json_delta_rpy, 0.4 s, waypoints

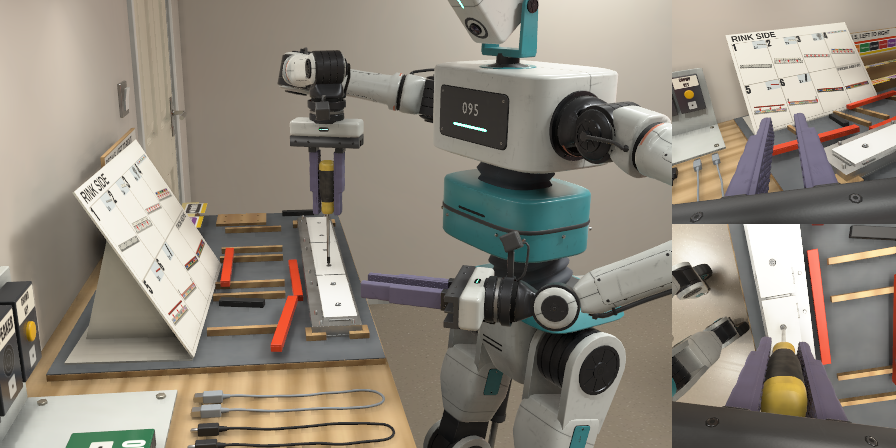R 374 -129 155, 1 0 -100, 78 -63 1, 29. L 466 213 130, 69 -72 0, -72 -69 0, 24. Base. Camera 972 1128 531, -42 -86 -28, -90 44 -1

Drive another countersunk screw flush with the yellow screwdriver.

{"right": {"position": {"x": -3.2, "y": 1.8, "z": -0.3}, "rotation": {"roll": 0.2, "pitch": 0.4, "yaw": 48.4}, "grip": 0.15}, "left": {"position": {"x": -0.1, "y": 0.0, "z": 0.0}, "rotation": {"roll": 0.0, "pitch": -0.1, "yaw": 0.0}}, "base": {"forward": 0.0, "left": 0.1, "turn_left": 0.0}}
